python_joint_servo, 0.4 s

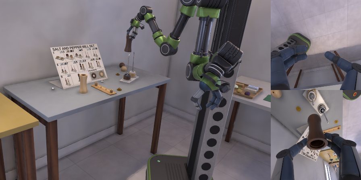R joints 41 13 128 5 -96 -151, 469 -475 350, 33 21 -92, -52 86 1, 41, tips 0 -28 145, 12 30 146, -12 30 146. L joints 94 -7 131 36 -101 130, 120 552 233, 0 0 -100, 87 50 0, 42, tips 0 30 129, 12 -29 131, -12 -29 131. Torso joints 732. Base. Camera 418 1408 605, -2 -94 -35, -100 -1 9
right.servo_j([0.716, 0.224, 2.226, 0.093, -1.678, -2.629])
right.gripper.move(0.041)
right.move_thumb(0.000, -0.028, 0.145)
right.move_index(0.012, 0.030, 0.146)
right.move_middle(-0.012, 0.030, 0.146)
left.servo_j([1.647, -0.122, 2.282, 0.634, -1.770, 2.271])
left.gripper.move(0.042)
left.move_thumb(0.000, 0.030, 0.129)
left.move_index(0.012, -0.029, 0.131)
left.move_middle(-0.012, -0.029, 0.131)
torso.move(0.732)
base.move(0.000, 0.000, 0.000)

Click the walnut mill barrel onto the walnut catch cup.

right.servo_j([0.611, 0.167, 2.362, 0.111, -1.763, -2.658])
right.gripper.move(0.027)
right.move_thumb(0.000, -0.006, 0.137)
right.move_index(0.012, 0.010, 0.141)
right.move_middle(-0.012, 0.010, 0.141)
left.move_middle(-0.012, -0.028, 0.131)
